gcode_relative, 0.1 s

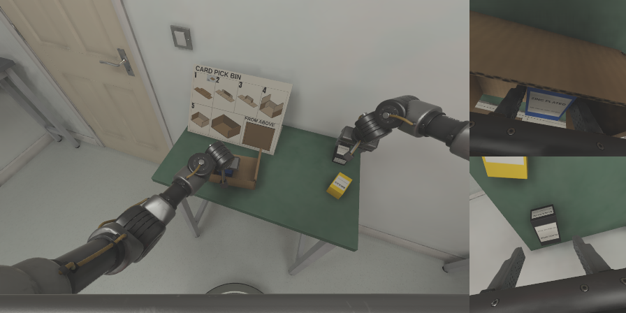R 647 -438 980, 39 -18 -90, 43 90 0, 74. L 622 28 886, 43 -9 -90, 20 98 0, 62. Base. Head 0 53. Camera 124 0 1619, 60 0 -80, 0 -100 0

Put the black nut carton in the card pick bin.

T2 G91 G1 X0.0 Y0.0 Z0.0 A0.0 B0.0 C0.0 S66.9
